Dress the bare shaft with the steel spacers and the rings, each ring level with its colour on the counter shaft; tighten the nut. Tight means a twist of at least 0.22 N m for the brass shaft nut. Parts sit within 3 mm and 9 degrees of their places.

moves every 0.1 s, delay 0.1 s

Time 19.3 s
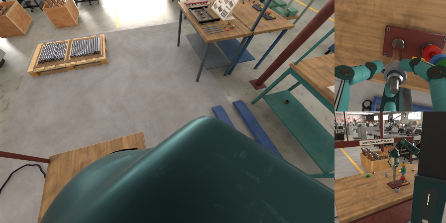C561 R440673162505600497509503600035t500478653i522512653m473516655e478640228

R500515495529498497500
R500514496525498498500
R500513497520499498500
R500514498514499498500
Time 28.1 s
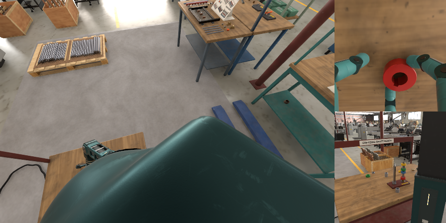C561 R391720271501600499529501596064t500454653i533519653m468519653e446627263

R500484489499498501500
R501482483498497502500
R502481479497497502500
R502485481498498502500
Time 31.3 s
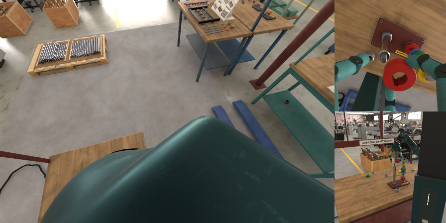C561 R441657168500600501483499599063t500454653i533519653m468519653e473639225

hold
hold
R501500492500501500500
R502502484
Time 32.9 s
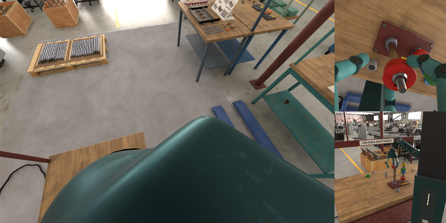C561 R441672161498600510485490598063t500454653i533519653m468519653e476639223

R501525496525500504500
R500524498523500504500
R500521499517500503500
R500520499510500502500
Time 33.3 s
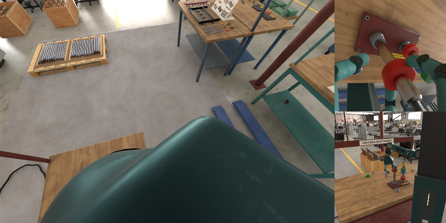C561 R441683161493590543487456589063t500454653i532518653m468518653e473635211

R500526500504500501500
R500533500
R500536500
R500536500
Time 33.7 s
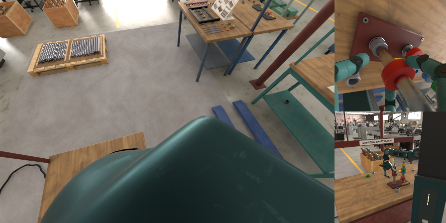C561 R441697161492587549488450586063t500454653i532518653m468518653e473633207

R500533500
R500528500
R500520501
R500511500
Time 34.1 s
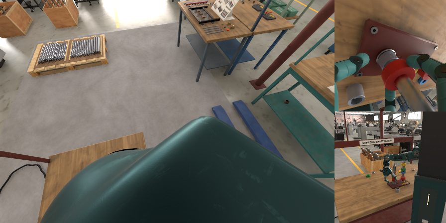C561 R441708161492587549488450586063t500454653i532519653m468519653e472632205

R500505500
hold
hold
hold
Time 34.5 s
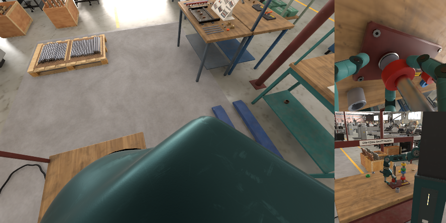C561 R441710161492587549488451586063t500454653i532519653m468519653e471632205

R500499498i494496499m506496499
R501497495i499500500m501500500
R502491488499499500500t500499500i501500500m499500500
R501485481497499500500t500498500i501501500m499501500
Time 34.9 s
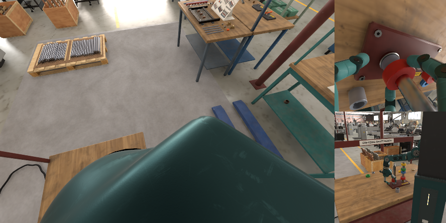C561 R442709159492587548487451586065t500454653i534519654m467519654e471631204

R495480474490498500500t500497500i501501500m499501500
R486478470482496500500t500497500i506503500m494503500
R473478473474494500500t500499500i506503499m494503499
R461479478470492500500t500502500
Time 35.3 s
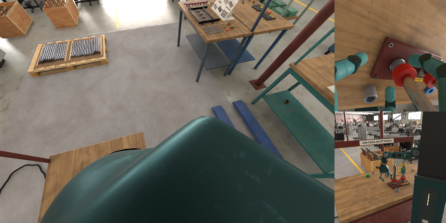C561 R438701148490595530483469593072t500451653i537521653m463521653e471631204

R451481487470490502500t500504499
R445484495473489505500t500503500
R443487505481488509500
R445490513491488512500
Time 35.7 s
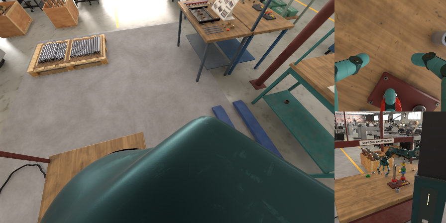C561 R416693141484598487469508595074t500454653i540523653m461523653e465634213

R447492519504488514500
R449493523514489515500
R454494524516492513500
R461495522514494510500
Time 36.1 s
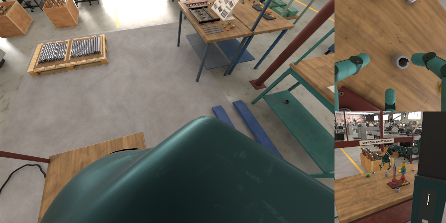C561 R391690151466594492452489587074t500455653i540523653m460523653e453628213

R471496517508496507500
R481497511503498504500
R492499507
R498499502
